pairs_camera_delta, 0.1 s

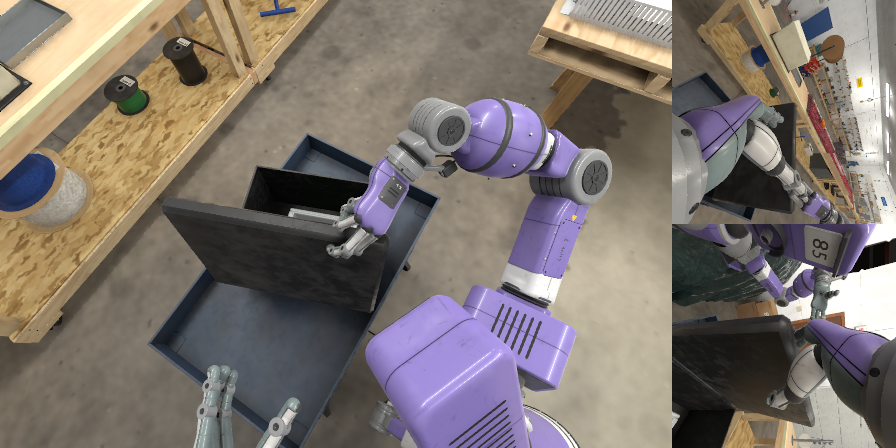R 11 8 568, -65 30 69, -20 81 -55, 71, tips 15 4 124, 23 90 125, 6 90 125, -10 40 66. L -95 186 369, 27 -90 33, 84 5 -54, 96, tips 15 12 123, 21 -106 124, 4 -106 125, -13 -107 122. Camera 1762, -6 -37 -93

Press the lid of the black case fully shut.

R: position x=+12 y=-45 z=+37 rotation rx=-5.5 ry=-0.9 rz=+1.0 grip=-1 thumb thumb_x=+0 thumb_y=+0 thumb_z=+0 index index_x=+0 index_y=+0 index_z=+0 middle middle_x=+1 middle_y=-2 middle_z=+0 ring ring_x=+0 ring_y=+0 ring_z=+0 | L: position x=+0 y=+0 z=+0
